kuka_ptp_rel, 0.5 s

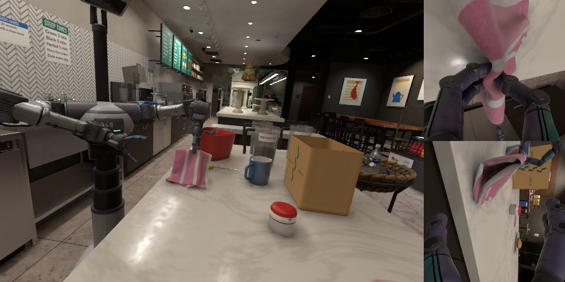R joints 106 29 65 132 5 43 -76, 322 55 967, 56 76 -34, 24 24 94, 83, tips 0 -50 96, 8 49 97, -8 49 97. L joints 114 56 70 88 110 67 -16, 418 228 968, 29 -29 -91, 65 -64 41, 0, tips 0 4 93, 8 -5 95, -8 -5 95. Torso joints 278. Camera 1007 -164 1176, -76 61 -22, 61 79 8

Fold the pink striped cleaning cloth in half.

L: PTP_REL {A1 0.02, A2 1.45, A3 -0.23, A4 1.50, A5 -0.34, A6 -0.53, A7 0.06}
